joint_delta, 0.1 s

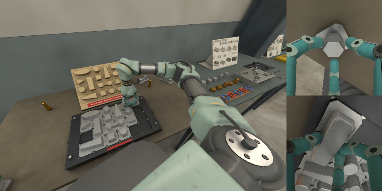R joints 84 41 -82 105 -132 118 33, 489 -203 38, -1 0 -100, -98 18 1, 25, tips 0 -30 147, 5 14 140, -6 14 140. L joints 92 73 -97 112 -123 102 -19, 413 410 15, 0 0 -100, 90 -43 0, 42, tips 0 29 147, 25 -14 147, -25 -14 147. Torso joints 323. Base. Camera 95 -44 493, 61 -40 -69, -55 -84 0

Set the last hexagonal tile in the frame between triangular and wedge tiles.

R488506506507497487507485t500533483i484479484m515480485 L490501499500499488506501t500500500i500499500m500500500 B500500500
